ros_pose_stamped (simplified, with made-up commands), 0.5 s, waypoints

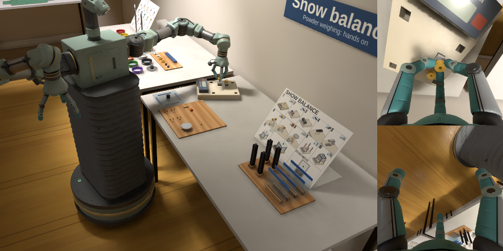R 339 -328 305, 0 0 -100, 0 100 0, 142, tips 0 -82 147, 71 41 147, -71 41 147. L 220 718 84, -1 -1 -100, -93 -38 2, 20, tips 0 18 146, 16 -9 146, -15 -9 146. Base. Camera 1520 -662 1029, -62 54 -58, 64 77 2
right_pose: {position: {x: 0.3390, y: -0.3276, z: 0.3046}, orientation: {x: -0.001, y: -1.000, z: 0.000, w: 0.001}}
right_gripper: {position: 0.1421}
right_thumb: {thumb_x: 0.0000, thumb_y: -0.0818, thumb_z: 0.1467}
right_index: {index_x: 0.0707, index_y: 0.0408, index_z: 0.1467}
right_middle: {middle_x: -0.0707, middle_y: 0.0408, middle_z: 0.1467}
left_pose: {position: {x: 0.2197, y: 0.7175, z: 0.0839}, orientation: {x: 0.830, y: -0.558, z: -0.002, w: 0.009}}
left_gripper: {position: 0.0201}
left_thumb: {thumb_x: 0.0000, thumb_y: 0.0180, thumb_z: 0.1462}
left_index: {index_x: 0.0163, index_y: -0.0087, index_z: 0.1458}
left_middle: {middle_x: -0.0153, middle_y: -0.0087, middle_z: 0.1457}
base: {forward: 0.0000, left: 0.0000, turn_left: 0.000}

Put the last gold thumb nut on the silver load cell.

right_pose: {position: {x: 0.3390, y: -0.3277, z: 0.3046}, orientation: {x: -0.001, y: -1.000, z: 0.000, w: 0.002}}
left_pose: {position: {x: 0.2214, y: 0.7183, z: 0.0813}, orientation: {x: 0.830, y: -0.558, z: -0.008, w: 0.011}}
left_gripper: {position: 0.0054}
left_thumb: {thumb_x: 0.0000, thumb_y: 0.0126, thumb_z: 0.1441}
left_index: {index_x: 0.0099, index_y: -0.0043, index_z: 0.1427}
left_middle: {middle_x: -0.0092, middle_y: -0.0052, middle_z: 0.1432}
base: {forward: -0.0001, left: -0.0001, turn_left: 0.000}
